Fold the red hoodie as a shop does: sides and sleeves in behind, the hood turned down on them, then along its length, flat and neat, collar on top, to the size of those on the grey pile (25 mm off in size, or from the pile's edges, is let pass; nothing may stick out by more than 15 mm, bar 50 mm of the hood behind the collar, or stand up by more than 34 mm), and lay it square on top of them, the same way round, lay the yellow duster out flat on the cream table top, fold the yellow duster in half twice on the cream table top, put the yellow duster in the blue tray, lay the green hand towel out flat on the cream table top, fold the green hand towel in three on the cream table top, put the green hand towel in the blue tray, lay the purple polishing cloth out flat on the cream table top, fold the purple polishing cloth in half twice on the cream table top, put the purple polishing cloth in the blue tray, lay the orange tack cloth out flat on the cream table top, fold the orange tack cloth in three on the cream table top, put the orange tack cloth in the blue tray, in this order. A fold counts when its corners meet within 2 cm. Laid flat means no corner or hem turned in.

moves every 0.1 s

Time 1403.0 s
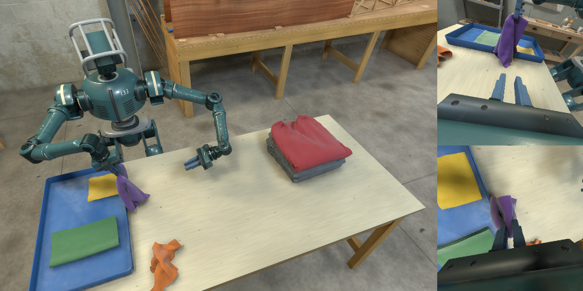C544 R391731441526596507592473528011e305703447 L460748465410534472471500596020e495710551

R519479509499500505500
R520481510499500504500
R520482509499500503500
R520482508499500503500
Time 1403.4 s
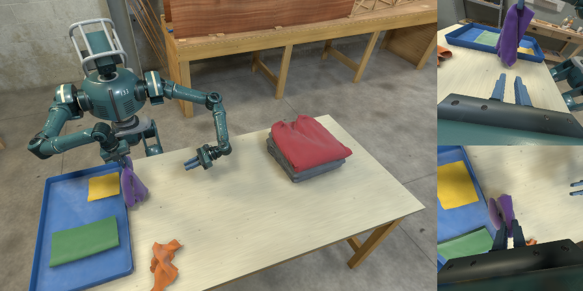C544 R399724445520598506594479528011e317695447 L460748465410534473471500596020e495710551

R520482509499500502500 L500500500
R518483509499500502500
R511489506
hold
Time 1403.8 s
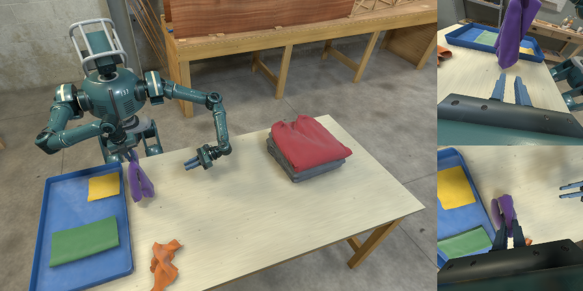C544 R406717449517598505594483528011e327690448 L460748465410534473471500596020e495710551

hold
hold
hold
hold
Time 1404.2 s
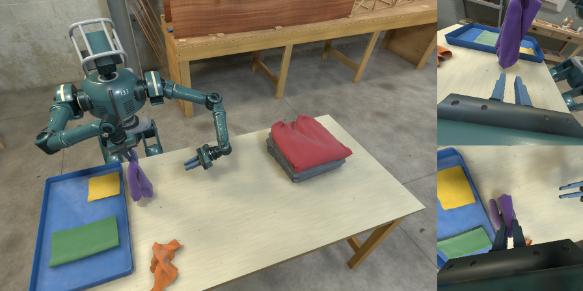C544 R406717449517598505594482528011e327690448 L460748465410534473471500596020e495710551

hold
B500502500
B500506500
R501500500500500501500 B500511499
